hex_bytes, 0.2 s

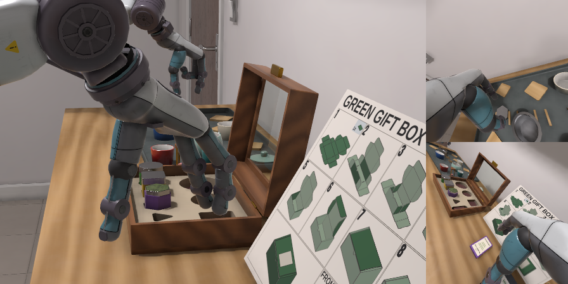R -53 259 672, 0 100 0, 74 0 67, 119, tips 21 -14 152, 30 130 154, 6 130 155. L -69 313 1787, 0 100 0, -80 0 -59, 30, tips 21 -23 153, 22 -93 155, 8 -54 93. Base. Camera 423, 0 26 97, 100 -1 0

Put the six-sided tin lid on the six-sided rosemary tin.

80080080080080080000080080080080080080080080080070C73A84F7E980E7CAC09800800800800800800800800800800800800
